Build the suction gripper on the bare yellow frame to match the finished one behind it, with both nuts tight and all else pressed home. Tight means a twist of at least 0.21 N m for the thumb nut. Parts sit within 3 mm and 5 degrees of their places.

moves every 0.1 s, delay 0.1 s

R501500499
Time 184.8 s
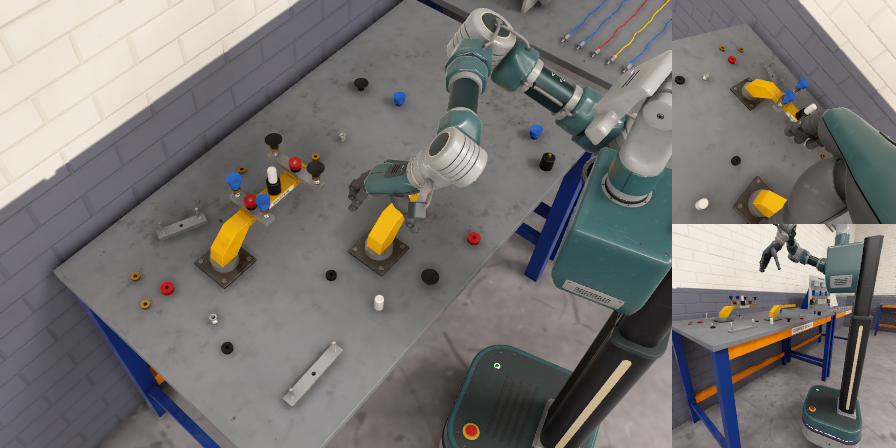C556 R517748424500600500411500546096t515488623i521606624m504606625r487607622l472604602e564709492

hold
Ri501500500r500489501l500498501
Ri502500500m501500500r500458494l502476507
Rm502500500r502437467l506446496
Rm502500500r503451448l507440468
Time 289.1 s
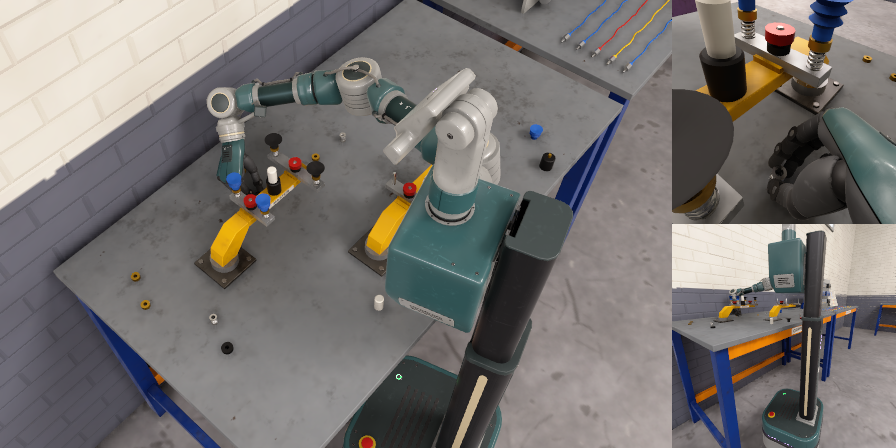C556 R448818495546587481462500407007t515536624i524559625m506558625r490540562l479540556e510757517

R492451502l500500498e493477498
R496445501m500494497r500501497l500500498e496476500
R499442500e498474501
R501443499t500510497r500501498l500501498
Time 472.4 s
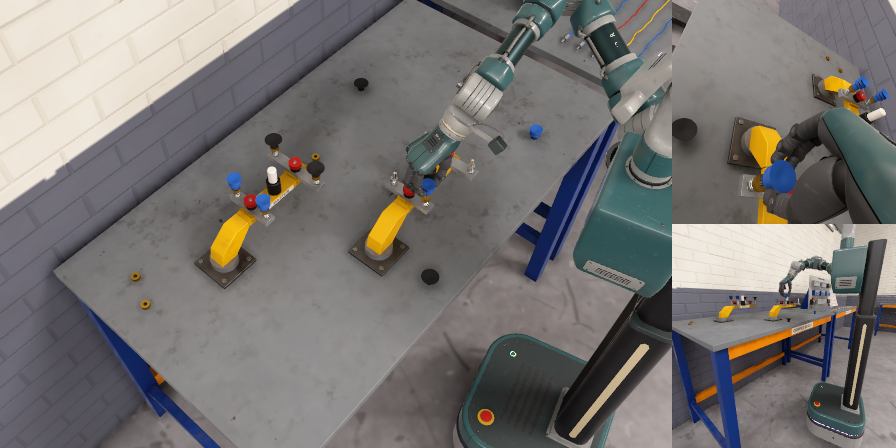C556 R543782468502600502411503455023t515526624i524563625m506563625r489542556l478542551e616712539

hold
R501501499
R501502499t501512497i500495499r500501500
R501504499
R500504498
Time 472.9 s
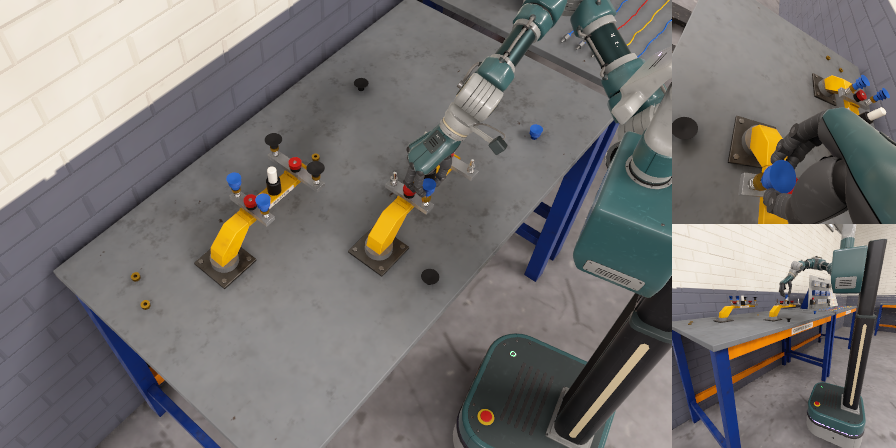C556 R544783469502600502411503455023t515526624i524563625m506563625r490543556l478542551e616713539

R500503498
hold
hold
hold
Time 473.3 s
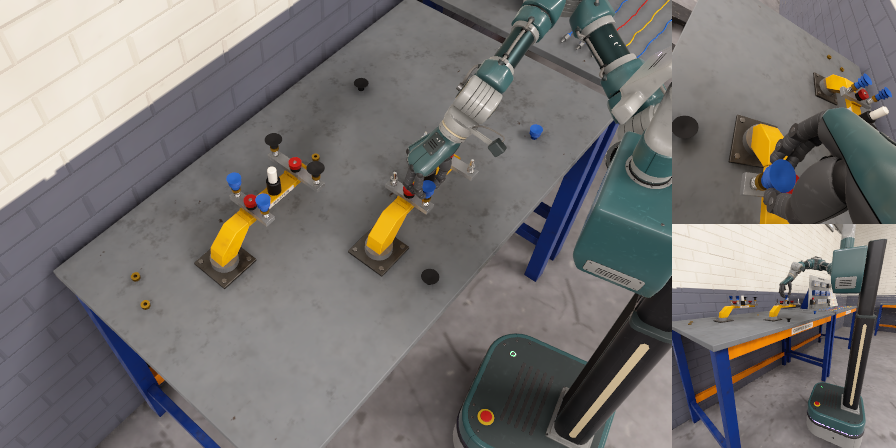C556 R544784468502600502411503455022t515526624i525564625m506564625r490543556l478542551e615713539

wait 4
Rt502520494i498490497m499491496r500500501l501500501
R500501498t504530489i497484495m499486494
R500502498t504533487i497483494m499484493
R501503499i497483494r500500499
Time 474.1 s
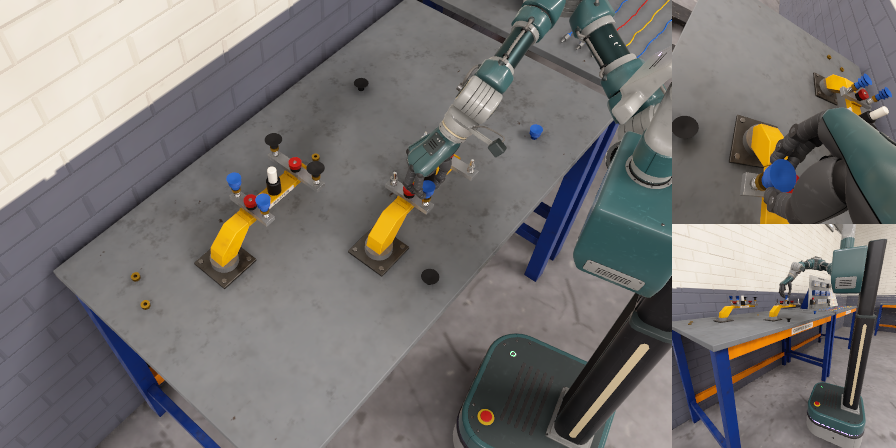C556 R544785468502600502411503455021t515527624i524563625m505563625r490543557l479542551e615713539

R501505499i497483494
R501508499
R501511498l500500499
R500514498
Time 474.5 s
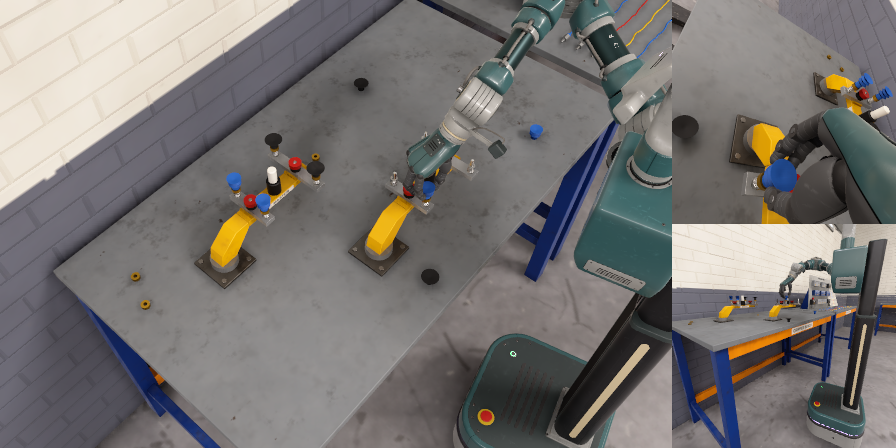C556 R544785468501600502411502455020t515527624i524563625m505563625r490543556l479542551e615714540

R500513499
hold
hold
R501504499
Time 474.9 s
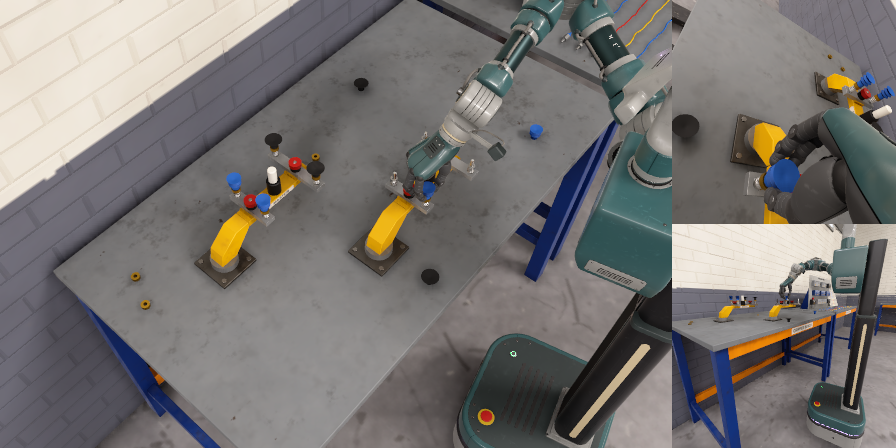C556 R544787468501600502411502455019t515527624i524561625m505561624r490543556l478542550e614715540

R501500499
R501498499
R501496499
hold
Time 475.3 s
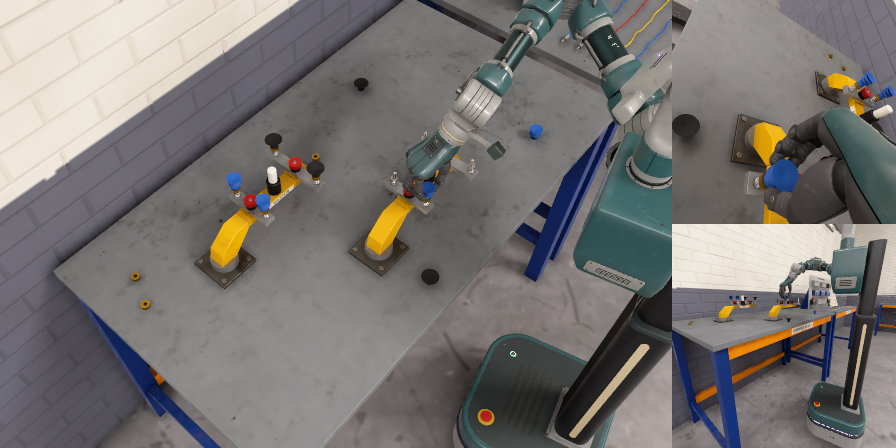C556 R544786468503600502411503455020t515527624i525561625m505562624r490543556l478542550e615715540

hold
R500494499t503529489i497485494m501487494
R500492499t502524492i497488496m501489496
R500488498t501521493i497489496m500491496
R501484498t500518495i498490497m499492497e504491498
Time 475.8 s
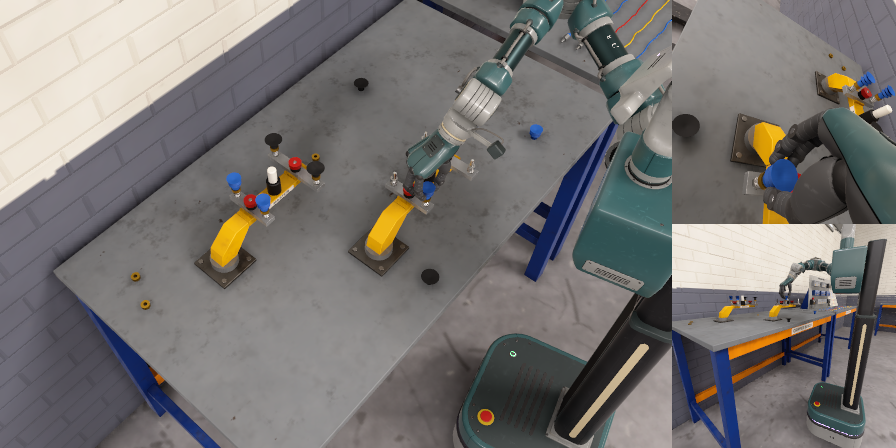C556 R544786469503600502411503455021t516527624i524562626m506563625r490543556l478542550e615714540

R501480498t501517496i498491497m500492497e505489498
R501479498t501516496m500493497e505491498
R501476498t501515496i498491497e505494499
R501491499t500505499i500496500m500496499e502498500
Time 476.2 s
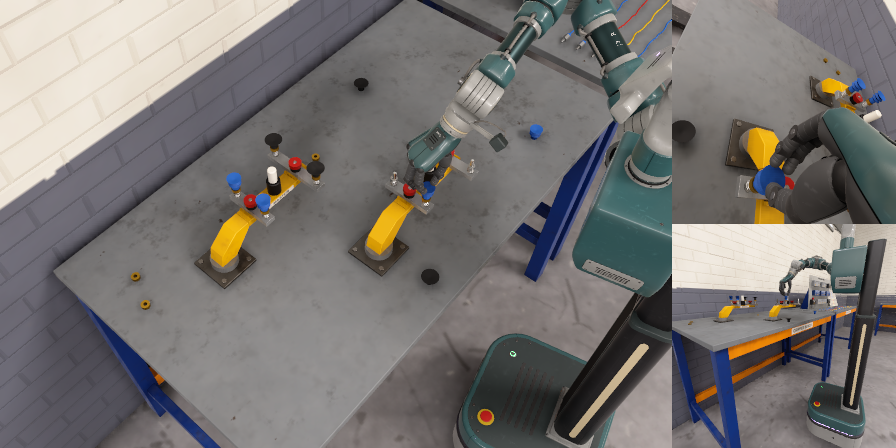C556 R543779468501600502411502455005t516537622i523557624m506559624r490543556l478542550e617711539

R500500499t500501500e500500500
Rt499493504i501502502m500500503r500497510l501497509e500501500
Rt499495503i501499501m500500502
Rt499498502m500498501
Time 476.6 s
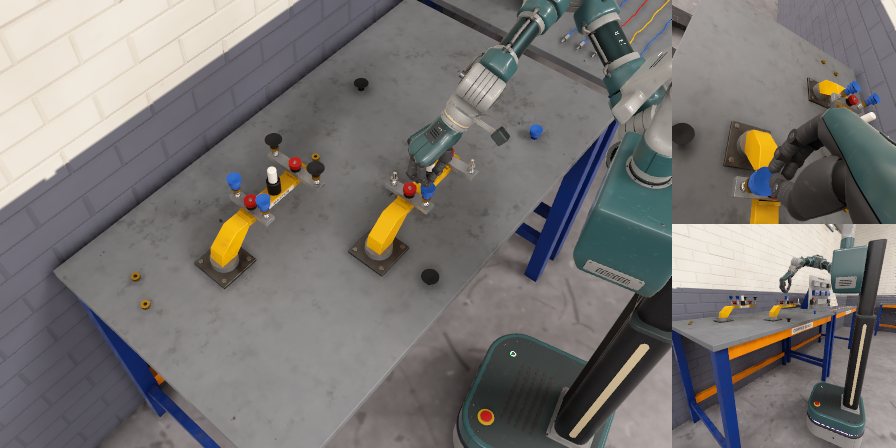C556 R544777468502600502411503455003t516537623i523555625m506556625r490540561l479539555e618710539

Rt499504500i500496500m500496500
Ri500497500m500496500
R500500499t500504500m500497500
Rt500503500
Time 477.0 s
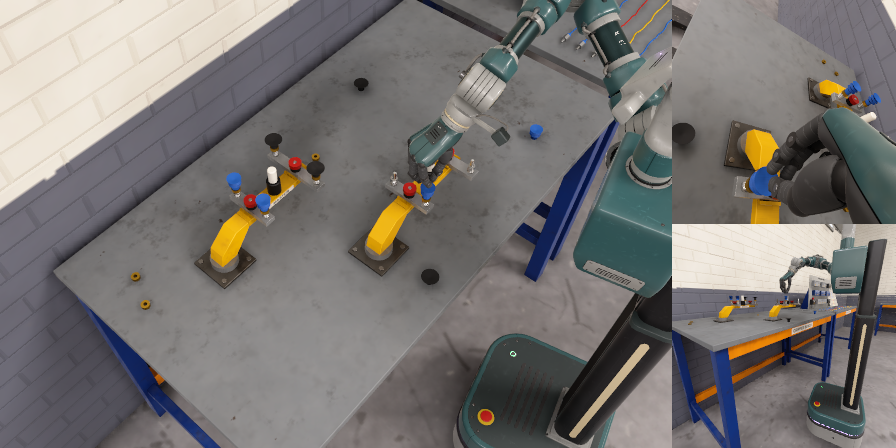C556 R544777468502600502411503455000t515539624i524551625m506552625r490540566l479539559e617710539

Rt500503500
Rt500501500i499499500
Rt500496501i501506502m500497497
Rt499481503i500521504m499490486
Rt499467503i497540502m498487468
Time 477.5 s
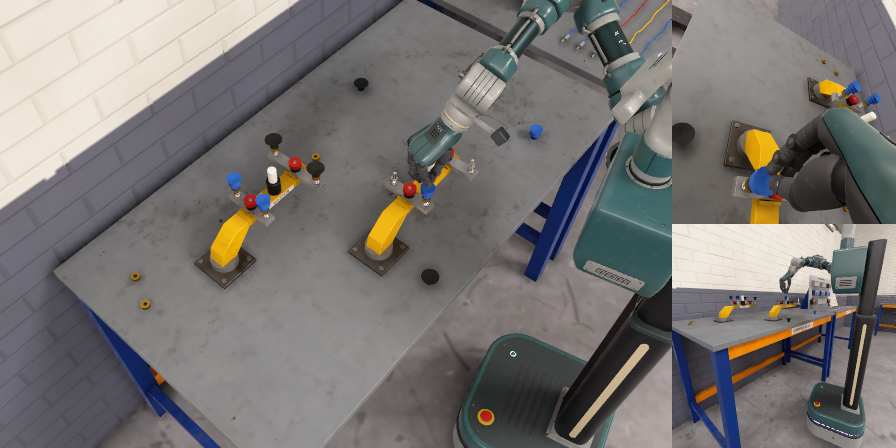C556 R544777468502600502411503455000t515538625i524555627m506549623r490540566l479539559e617710539

Rt501462500i493543497m500494460
Rt501467496i491531494m501502470
Rt501478495i494516495
hold
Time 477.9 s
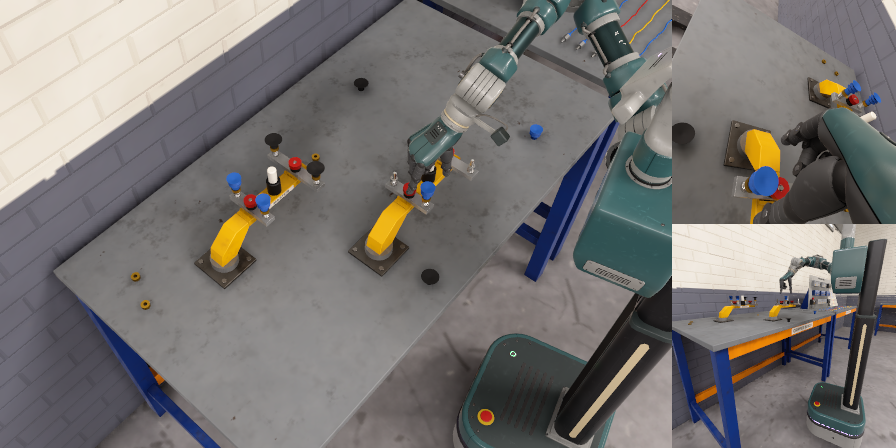C556 R544777469502600502411503455054t515499626i518597627m505540581r490540566l479539559e617710539

Rm500502496
hold
hold
hold
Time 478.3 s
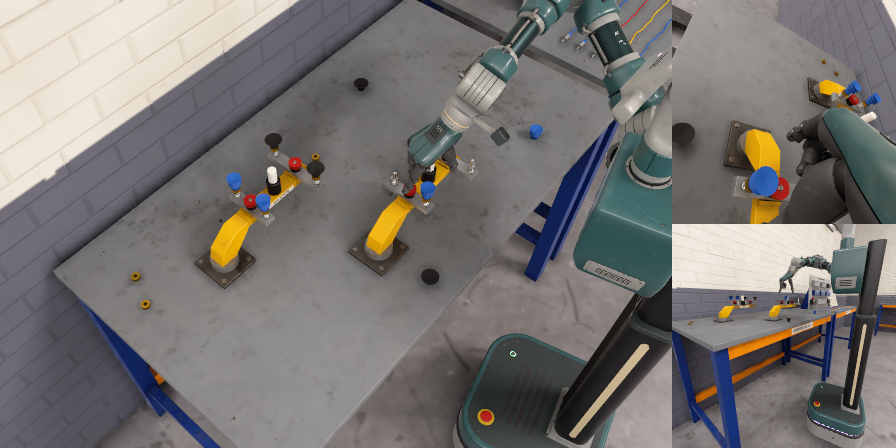C556 R544777469502600502411503455070t515488623i515602625m506544574r490540566l479539559e617710539

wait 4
R495500504t500512502i500494501
R488500510500501500500t500516501i500489500
R480502519500503500500t500516497i500491500
R473504525500504500500t500512490i500495497
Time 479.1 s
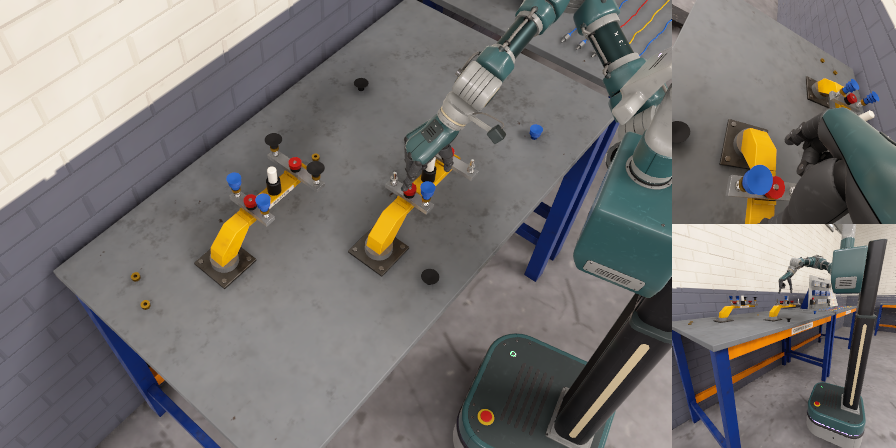C556 R540777472502600502410503456052t515501624i515592627m506544574r490540566l479539559e617712540

R467508531500505501500t501512484i500493490e494511502
R464512534500506501500t500510486i500488482e492511501
R464517534500507501500t501511492i501490485e488514500
R464521533500508501500t500510497i501491492e486516499
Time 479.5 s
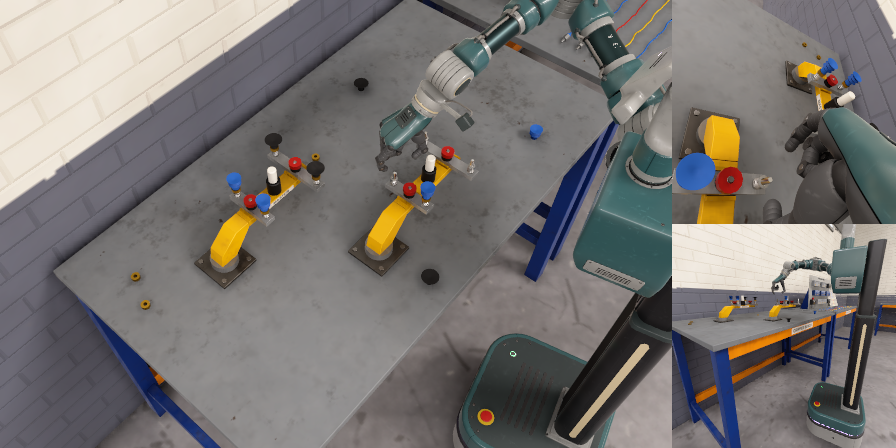C556 R526781486502600501407503463030t516516608i516579612m506544574r490540566l479539559e613717540

R465525533500509501500t500501499i500500498
R467527532500509501500t500501499i500497499m501500498r500501499l500501499
R467529531500509501500t500501500i500495500m501500500r500501500l500501500
R467529530500509502500i500495500r500500501e479520493
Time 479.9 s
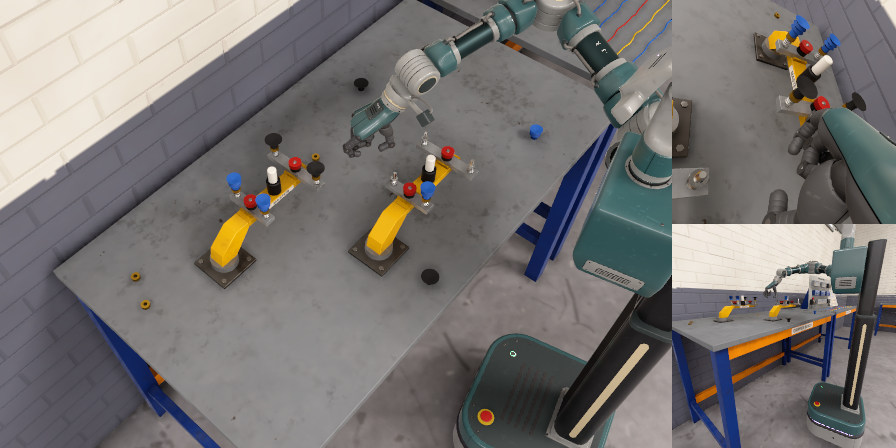C556 R513791499502600501404502474024t516521606i516575607m506544574r490540566l479539559e608723539

R467529530500509502500i500497500m500500501l500500501
R467529530500508501500
R467530531500508501500t500503499i500497499m500500498r500500498l500500499
R468529530501507502500t500499500i500500501m499500500r500500499l501500500
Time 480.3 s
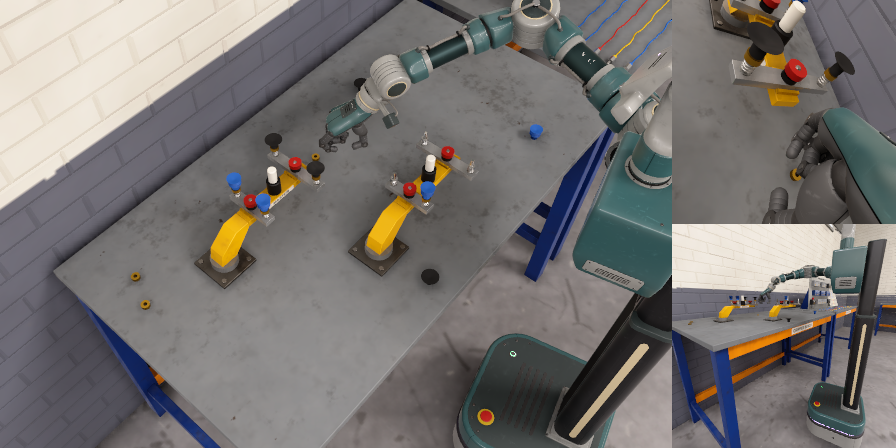C556 R497805514502600500401502487018t516523606i517570607m507544574r490540566l478539560e597736535

R470526527501506502500t500501500i500498500m499500500l501500499
R474522523500505501500t501500501i500501501m500500501r500500501l500500501e476526480
R481517517500503501500
R487511511501502501500
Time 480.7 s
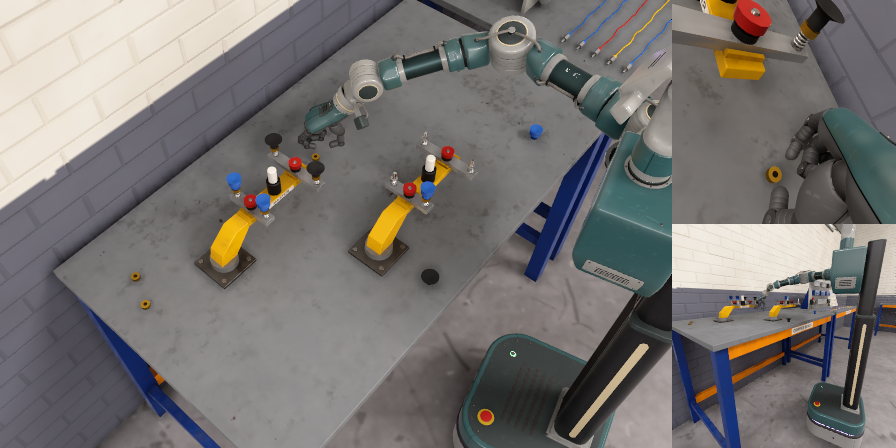C556 R485816526501600500400501495017t517525606i517569608m506544574r490540566l479539559e588746528

R494506505
hold
hold
hold
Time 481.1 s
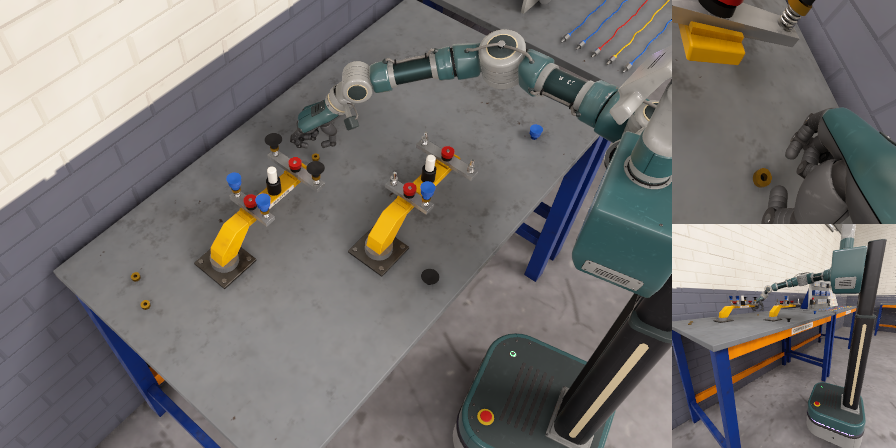C556 R483819529501600500400501496017t517525607i517570608m506544574r490540566l478539560e586749526

hold
hold
R500498498
hold
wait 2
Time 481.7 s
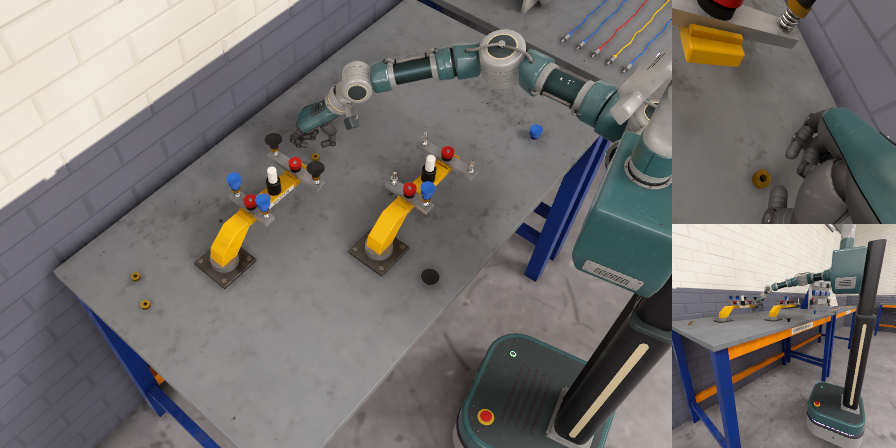C556 R483818529500600500400500496017t517525607i517570608m506544574r490540566l478539560e586749526

R501505498
R501511497
R501515497
R501515497
R501514498
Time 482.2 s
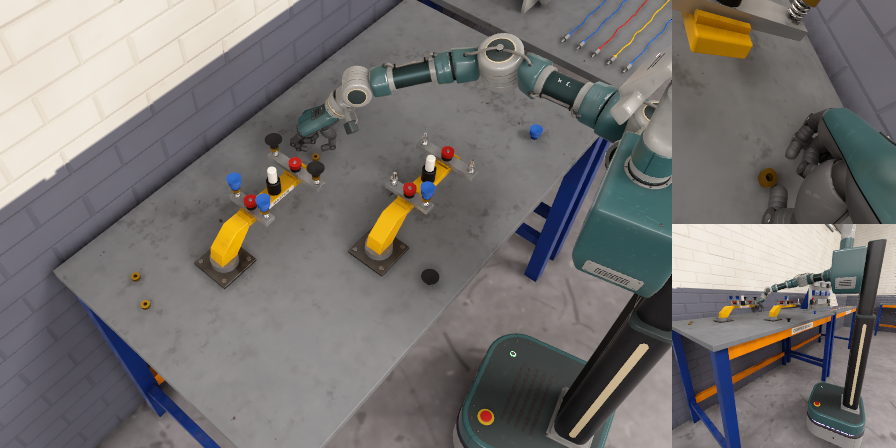C556 R483822528500600500400500496017t517525607i517570608m506544574r490540566l478539560e586751525

R501512499
R501509499
R501506499
R501502498
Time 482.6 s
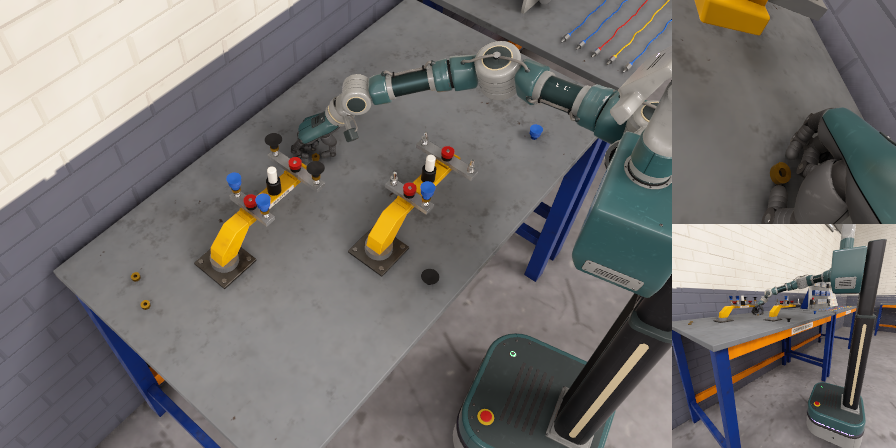C556 R483828528500600500400500496017t517525607i517570608m506544574r490540566l478539560e585755524

hold
R501501498500500500500
hold
hold
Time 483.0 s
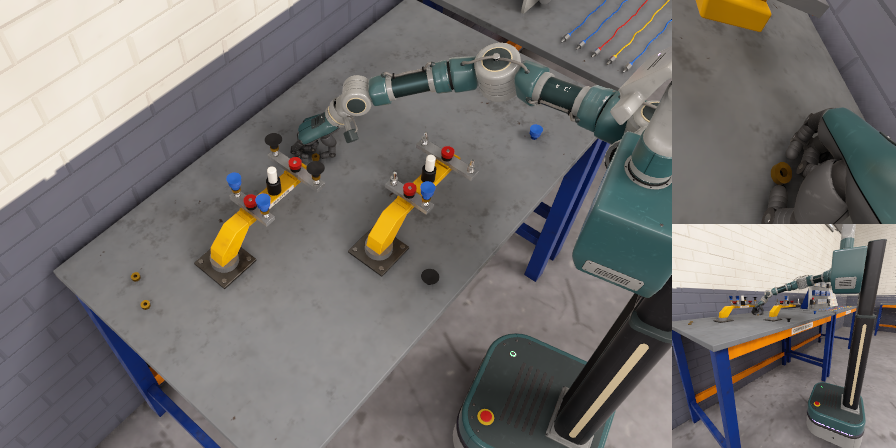C556 R482828528500600500400500496017t517525607i517569607m506544574r490540566l478539560e585755523

Rt500503499i500497500
Rt500505499i500495500
R502500498500499500500t500505500
R502500498i500496500
R502500498500500500500i500496500
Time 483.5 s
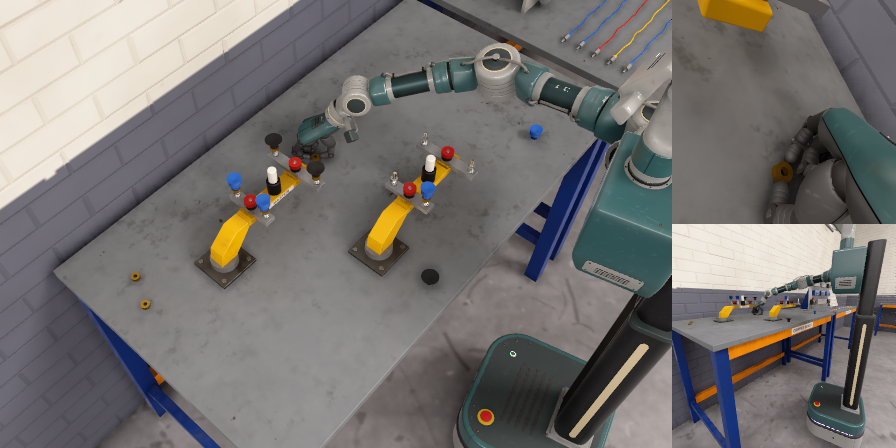C556 R483828528500600500400500496009t517530606i518564607m506544574r490540566l478539560e585756523

R501500498t500501500i500496501
Rt500502500i500496501
Rt500500499i500499499l501500499
Rt500502498i500498498m500500498r500500498l501500498
